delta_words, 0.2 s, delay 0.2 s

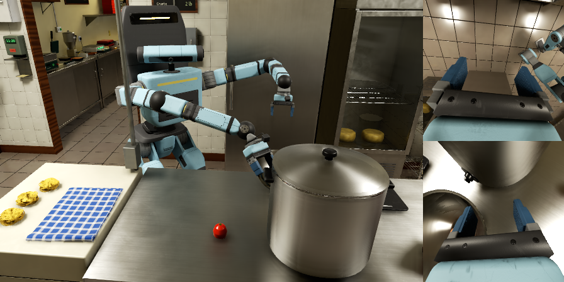R 213 591 1073, 44 70 -56, -79 0 -62, 71. L 386 554 1629, -3 98 -17, -98 0 18, 94. Camera 757, 0 40 92, 100 0 0

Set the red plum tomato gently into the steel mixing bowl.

R left 58 down 15 near 69 tipnear 6 cw 11 tipright 2 L right 0
